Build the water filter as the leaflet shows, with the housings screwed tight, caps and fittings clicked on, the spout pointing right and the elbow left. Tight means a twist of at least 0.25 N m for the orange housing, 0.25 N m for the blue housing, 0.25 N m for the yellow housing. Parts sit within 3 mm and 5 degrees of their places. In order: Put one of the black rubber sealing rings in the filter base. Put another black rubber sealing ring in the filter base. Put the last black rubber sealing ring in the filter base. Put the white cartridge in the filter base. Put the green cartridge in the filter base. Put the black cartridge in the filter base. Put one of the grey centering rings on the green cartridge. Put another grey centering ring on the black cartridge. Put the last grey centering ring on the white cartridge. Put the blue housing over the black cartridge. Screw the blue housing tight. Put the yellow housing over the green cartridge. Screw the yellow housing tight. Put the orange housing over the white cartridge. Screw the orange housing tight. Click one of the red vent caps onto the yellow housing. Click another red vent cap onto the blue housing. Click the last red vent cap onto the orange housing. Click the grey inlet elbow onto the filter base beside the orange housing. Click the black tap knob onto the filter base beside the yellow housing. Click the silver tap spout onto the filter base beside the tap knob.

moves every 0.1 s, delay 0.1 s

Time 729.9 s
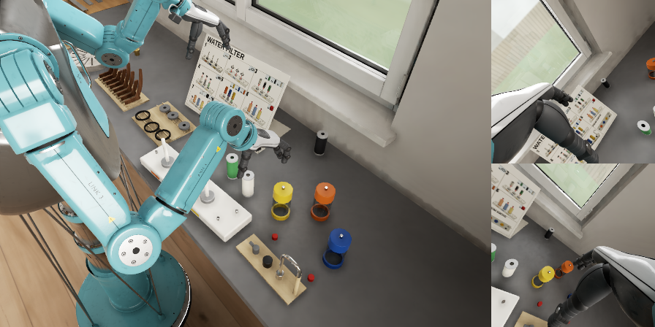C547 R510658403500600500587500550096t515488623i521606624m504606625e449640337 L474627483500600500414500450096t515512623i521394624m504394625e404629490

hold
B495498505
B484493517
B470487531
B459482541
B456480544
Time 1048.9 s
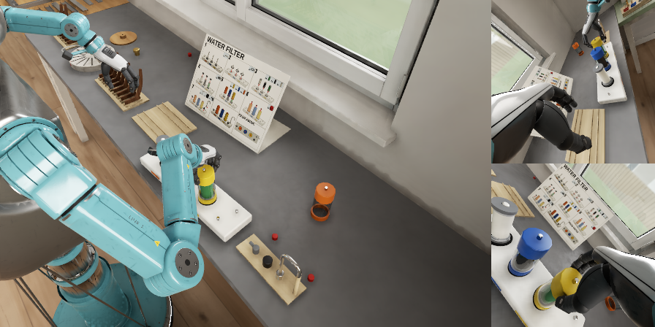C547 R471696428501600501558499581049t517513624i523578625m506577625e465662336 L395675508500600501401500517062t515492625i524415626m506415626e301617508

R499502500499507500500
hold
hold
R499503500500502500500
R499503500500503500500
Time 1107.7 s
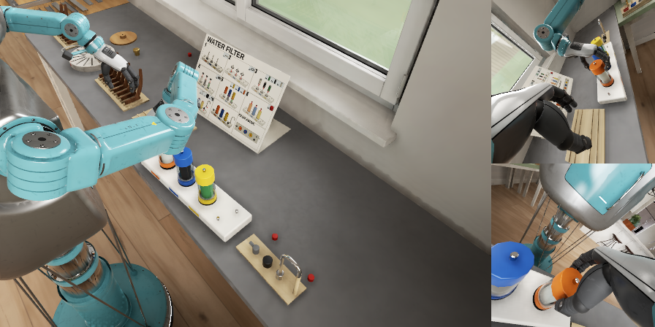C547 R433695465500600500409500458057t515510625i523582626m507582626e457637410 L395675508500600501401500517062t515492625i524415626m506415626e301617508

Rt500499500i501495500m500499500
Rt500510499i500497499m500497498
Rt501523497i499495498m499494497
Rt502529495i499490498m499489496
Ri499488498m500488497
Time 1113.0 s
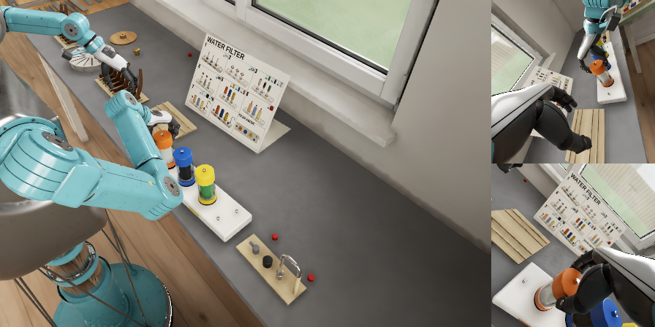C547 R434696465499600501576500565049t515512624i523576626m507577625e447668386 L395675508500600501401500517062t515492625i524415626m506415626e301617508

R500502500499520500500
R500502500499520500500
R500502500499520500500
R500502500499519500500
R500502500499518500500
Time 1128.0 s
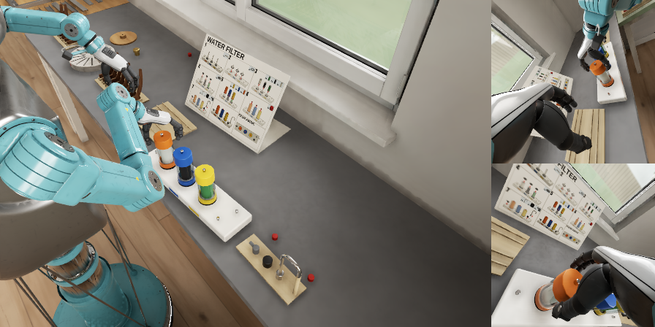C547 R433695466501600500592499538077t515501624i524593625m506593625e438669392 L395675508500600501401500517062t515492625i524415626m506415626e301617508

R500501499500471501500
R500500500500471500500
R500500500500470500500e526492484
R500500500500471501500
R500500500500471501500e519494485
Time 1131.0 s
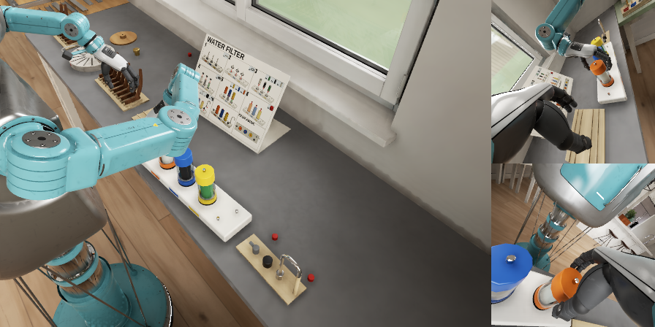C547 R433696465500600500408500461077t515501624i524593625m506593625e458636409 L395675508500600501401500517062t515492625i524415626m506415626e301617508

hold
R500500500500500499500
hold
Rt500503500i500498500m500497500
Rt500508500i500492500m500492500
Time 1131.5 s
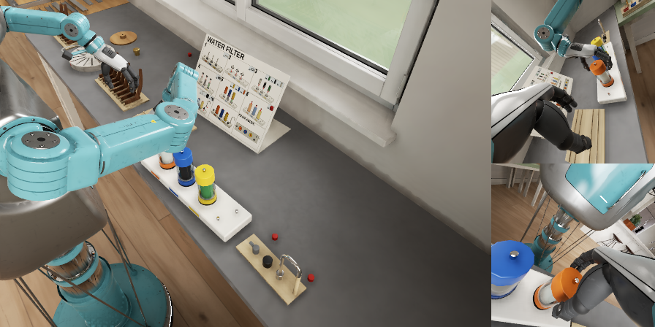C547 R433696465500600501409501457077t515501624i524593625m506593625e457635410 L395675508500600501401500517062t515492625i524415626m506415626e301617508

Rt500512500i500488500m500488500
Rt500511500i500489500m500488500
Rt500511500i500488500m500488500
Rt500498500i500488500m500488500
Rt500502500i500499500m500499500
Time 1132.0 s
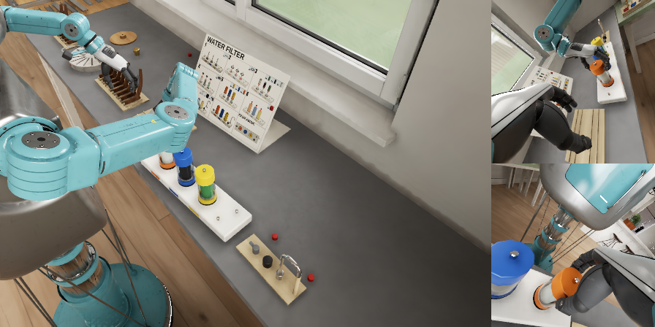C547 R433696465500600501409501458053t515511625i524579626m506579625e457635410 L395675508500600501401500517062t515492625i524415626m506415626e301617508

R501500500t501514498i499496499m500496498
Rt502527496i499492498m500493497
Rt502528495i499489498m500489496
Rt502528494i499485497m500485496
hold
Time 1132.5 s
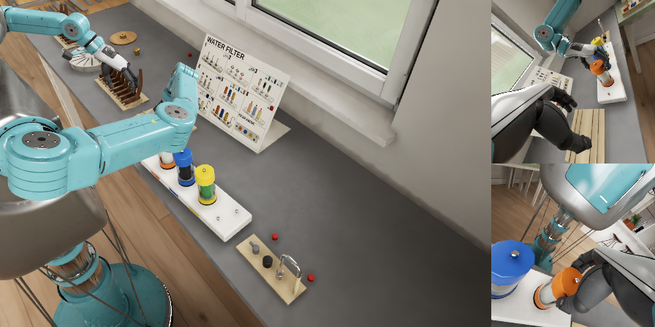C547 R433696465500600500409501458050t515513624i524578625m506578625e457635410 L395675508500600501401500517062t515492625i524415626m506415626e301617508

Rt502527495
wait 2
R500500500500504500500
R500500500500510500500
R500501500500515500500
R500502500500518501500
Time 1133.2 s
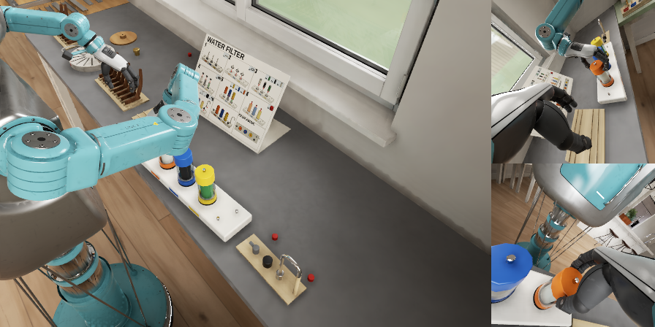C547 R433696465501600501407501464050t515513624i525577625m507577625e459636409 L395675508500600501401500517062t515492625i524415626m506415626e301617508

R500503500500518501500
R500503500500518500500
R500502500499518500500
R500502500499517500500
R500502500500517501500
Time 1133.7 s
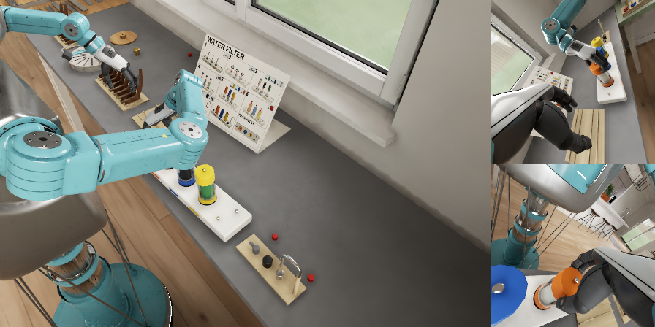C547 R433696465501600500400501499050t515513624i525577625m507577625e465640401 L395675508500600501401500517062t515492625i524415626m506415626e301617508

R500502500500518501500
R500502500500518500500
R500502500500517500500
R500502500500517500500
R500503500500518500500
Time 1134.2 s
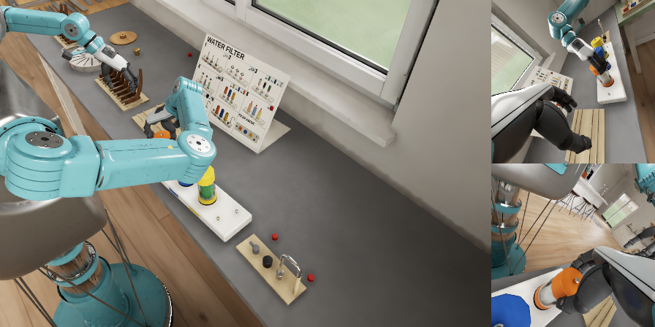C547 R433696465501600500404501527050t515513624i525577625m507577625e470642393 L395675508500600501401500517062t515492625i524415626m506415626e301617508

R500502500500518500500
R500502500500518500500
R500503500500518500500
R500503500500517501500t504528495
R501502500500517501500
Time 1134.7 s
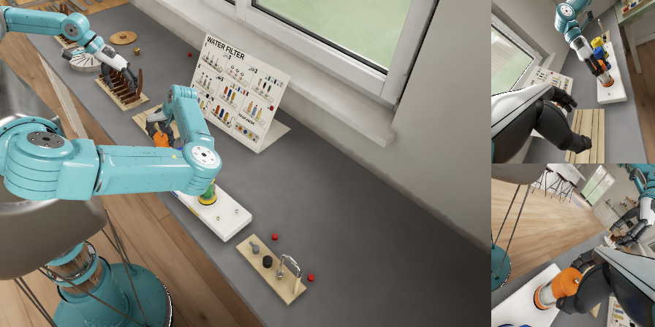C547 R433696465501600500419501559050t515512624i525577625m507577625e473644386 L395675508500600501401500517062t515492625i524415626m506415626e301617508

R500502500500518500500
R500503500500518500500
R500502500500517500500
R500502500500517500500
R500503500500518500500
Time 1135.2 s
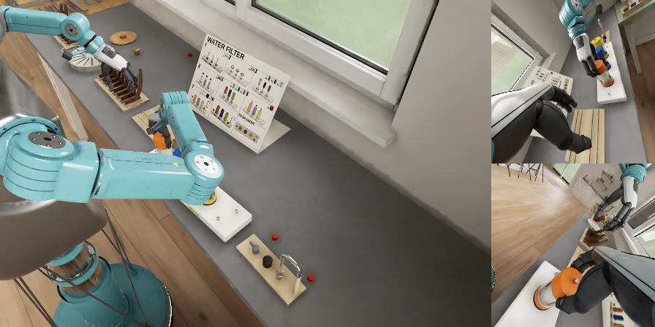C547 R433696466500600499442501581050t516512624i525577625m507577625e474646381 L395675508500600501401500517062t515492625i524415626m506415626e301617508

R500503500500518500500
R500502500500518500500
R500502500500517500500
R500503500500517500500
R500502500500518500500
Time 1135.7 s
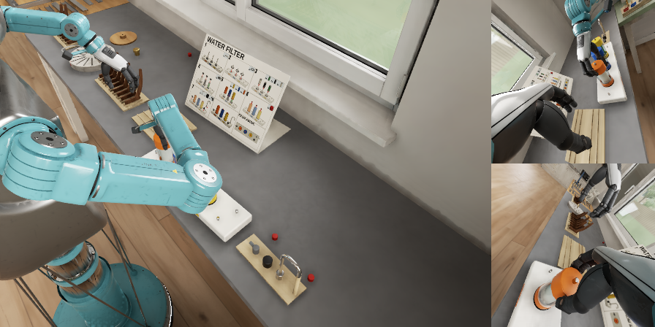C547 R433696466500600499470501595050t516512624i525577625m507577625e473650378 L395675508500600501401500517062t515492625i524415626m506415626e301617508

R500502500500518500500
R500503500500518500500
R500502500500518500500
R500502500499518500500
R500502500499517499500
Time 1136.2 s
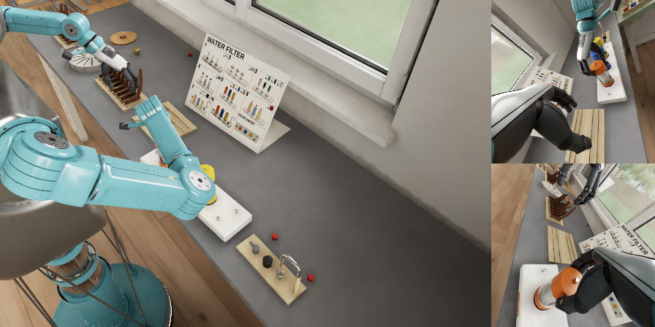C547 R434696465499600499502501600049t516512624i525577625m507577625e469655377 L395675508500600501401500517062t515492625i524415626m506415626e301617508

R499503500500517499500
R500502500500518500500
R500502500500518500500
R500503500500518500500
R500502500500518500500
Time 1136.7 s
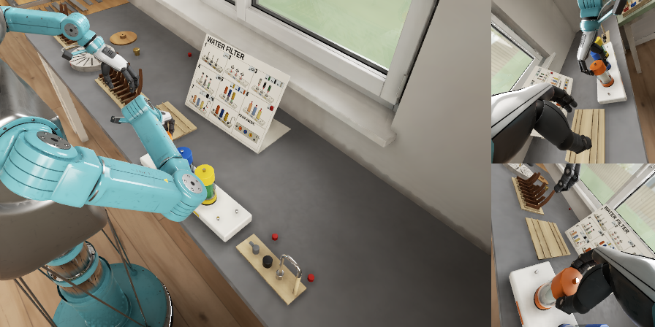C547 R434696465499600499533501594049t516512624i525577625m507577625e464660380 L395675508500600501401500517062t515492625i524415626m506415626e301617508

R499502500499518499500
R499502500499518499500
R500503500499518500500
R500503500500514500500
hold
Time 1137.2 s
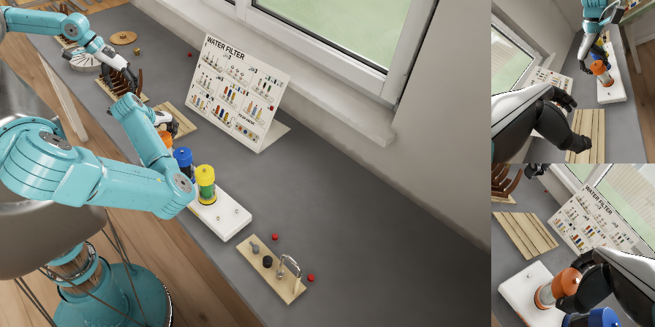C547 R434696465499600499561501579049t516512624i525577625m507577625e456664384 L395675508500600501401500517062t515492625i524415626m506415626e301617508

hold
hold
R499502500499502500500
R499502500499503500500
R499502500499504499500
R500502500500504499500
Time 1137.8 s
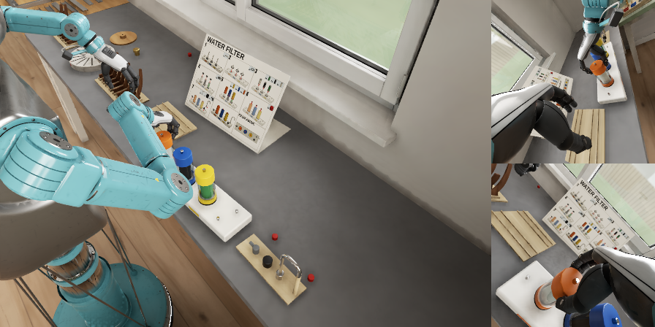C547 R434696465499600499566501575049t515512624i525577625m507577625e454664385 L395675508500600501401500517062t515492625i524415626m506415626e301617508

R500502500500504500500
R500502500500504500500
R499502500499504500500
R499502500499504500500
R499502500500504500500
